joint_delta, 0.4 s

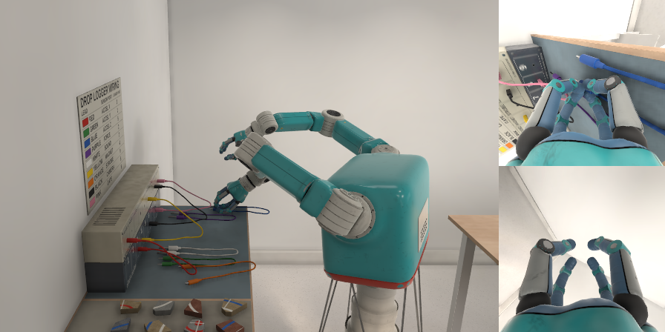R joints 101 59 -75 95 -116 61 -77, 661 -179 159, 76 14 -64, 57 -61 55, 29, tips 0 -22 123, 21 0 123, 0 21 123, -21 0 123. L joints 120 13 -109 80 -107 80 -13, 581 20 19, 67 36 -64, -7 -83 -55, 3, tips 0 11 119, 4 0 116, 0 -5 117, -13 0 121. Torso joints 277. Base. Camera -231 1346 650, 44 -85 -29, -89 -46 2

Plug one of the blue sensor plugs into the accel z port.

R500489497521479516537499t500500500i500500500m500501500r500500501 L537576540565570542510497t500484489i483500486m500519485r527500478 B500500500
